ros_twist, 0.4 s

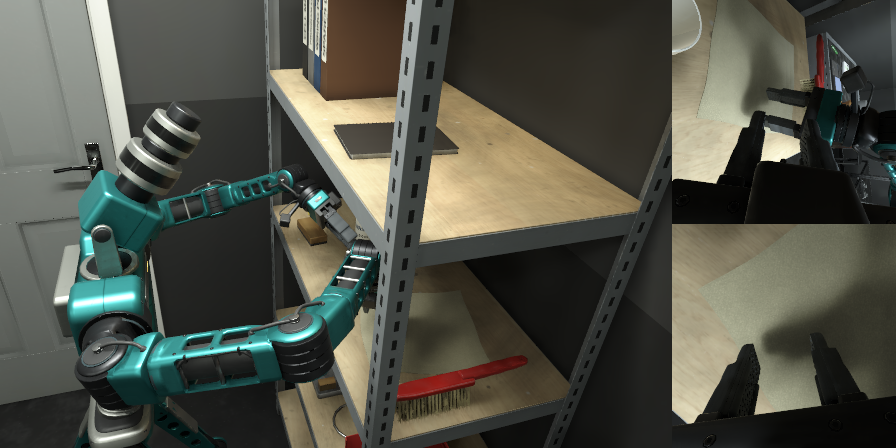R 578 -46 42, 30 27 -92, 78 -62 7, 48. L 544 80 154, 48 -76 -44, -25 -59 77, 35. Camera 183 -883 813, 27 81 -52, 95 -30 4

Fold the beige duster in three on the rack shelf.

right_twist: {linear: {x: 0.163, y: 0.046, z: -0.003}, angular: {x: 0.19, y: -0.33, z: -0.59}}
right_gripper: {position: 0.040}
left_twist: {linear: {x: 0.050, y: -0.034, z: -0.077}, angular: {x: 0.62, y: -0.15, z: 0.05}}
left_gripper: {position: 0.032}
